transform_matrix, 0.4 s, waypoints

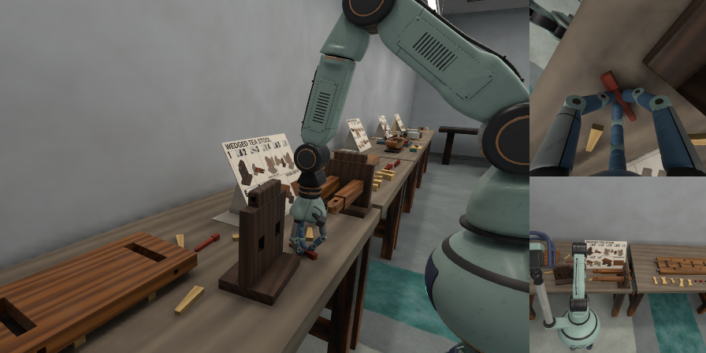R 367 3 16, 0 0 -100, 97 24 0, 11, tips 0 -12 145, 13 8 146, -11 5 145. Base. Camera 82 691 399, 51 -83 -25, -85 -53 4
matrix: -0.238 0.971 0.003 0.367 0.971 0.238 0.000 0.003 -0.001 0.003 -1.000 0.016; gripper: 0.011; thumb: 0.000 -0.012 0.145; index: 0.013 0.008 0.146; middle: -0.011 0.005 0.145
base: 0.000 0.000 0.000

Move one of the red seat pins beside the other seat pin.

matrix: -0.238 0.971 0.003 0.367 0.971 0.238 0.000 0.003 -0.001 0.003 -1.000 0.022; gripper: 0.000; thumb: 0.000 -0.007 0.142; index: 0.002 0.000 0.140; middle: -0.005 0.005 0.142
